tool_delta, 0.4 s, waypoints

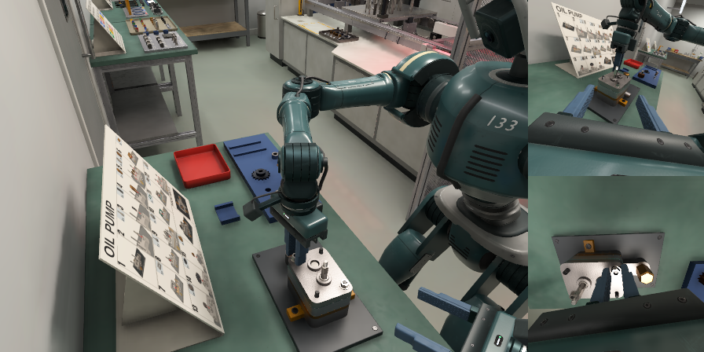R 52 524 486, 0 100 -1, -54 1 84, 19. L 222 494 333, -75 13 65, 66 1 75, 75. Base. Camera 631, -1 57 82, 100 2 0

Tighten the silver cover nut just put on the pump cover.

R500500501500500449487 L500500500 B500500500
